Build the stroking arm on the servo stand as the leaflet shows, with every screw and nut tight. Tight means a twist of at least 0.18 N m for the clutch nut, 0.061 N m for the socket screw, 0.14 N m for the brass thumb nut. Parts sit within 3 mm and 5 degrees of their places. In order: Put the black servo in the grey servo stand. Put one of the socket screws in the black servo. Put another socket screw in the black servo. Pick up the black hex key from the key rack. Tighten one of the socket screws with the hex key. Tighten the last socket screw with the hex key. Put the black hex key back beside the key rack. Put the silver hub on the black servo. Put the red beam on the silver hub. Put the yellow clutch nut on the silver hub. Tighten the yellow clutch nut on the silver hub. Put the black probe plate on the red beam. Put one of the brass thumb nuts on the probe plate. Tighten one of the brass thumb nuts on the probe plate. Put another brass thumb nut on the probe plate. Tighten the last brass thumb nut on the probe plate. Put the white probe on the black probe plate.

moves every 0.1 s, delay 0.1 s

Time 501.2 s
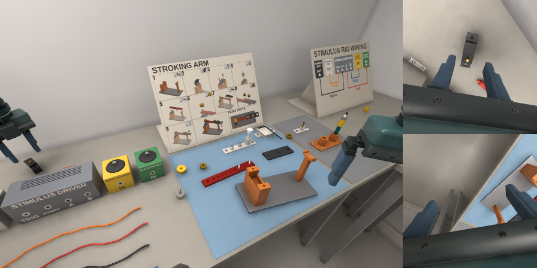C537 R574570299500600500407500537110e632537257 L370602352500600500555500584046e383538279 E494537

L495527500
L499525501
L500515500
L500505500
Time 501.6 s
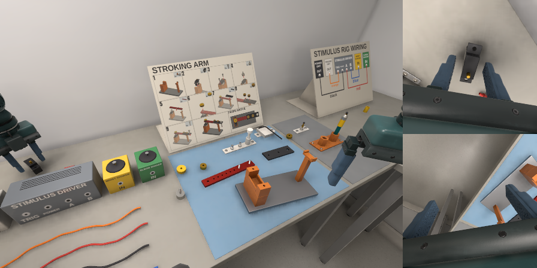C537 R575570299500600500407500537110e633537257 L369611352500600500555500584046e384543280 E494537

hold
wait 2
L500500500500500500460
L500500500500500500460
L500500500500500500460
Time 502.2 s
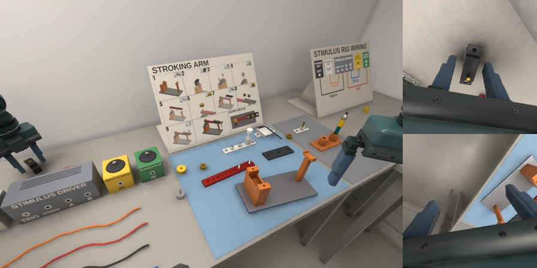C537 R575570299500600500407500537110e633537257 L369611352500600500555500584035e384543280 E494537

L500500500500500500465
hold
hold
hold
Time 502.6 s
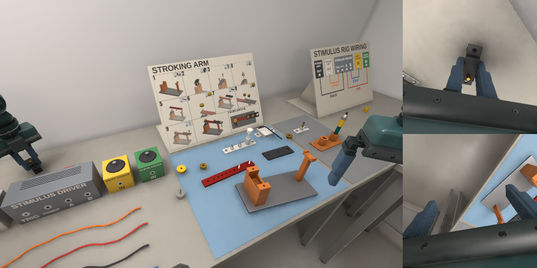C537 R575570299500600500407500537110e633537257 L369611352500600500555500584019e384543280 E494537

hold
L502481498500508500500
L505462495500516500500
L511453489501523500500e488477482
L518456482500527500500e487476478
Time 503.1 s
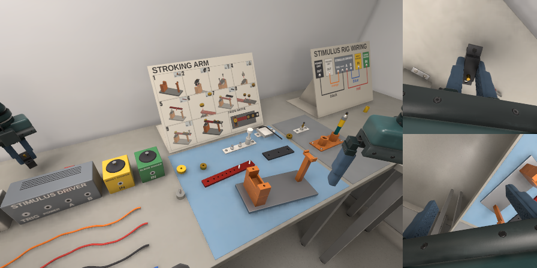C537 R575570299500600500407500537110e633537257 L371599350500600501571500571019e381537275 E494537

L523461476499528500500
L527465473499528500500
L530469470500529500500
L533473468499529500500
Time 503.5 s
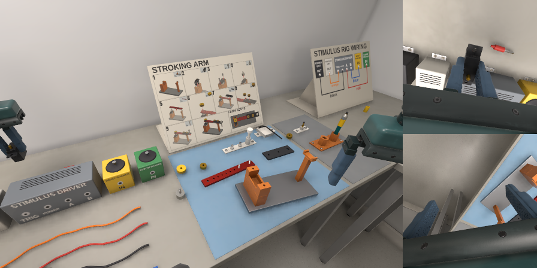C537 R575570299500600500407500537110e633537257 L382583339500600501593500536019e375531264 E494537

L534476467499528500500
L534478467499528499500
L535480466499528499500
L536482465499529500500e495497484
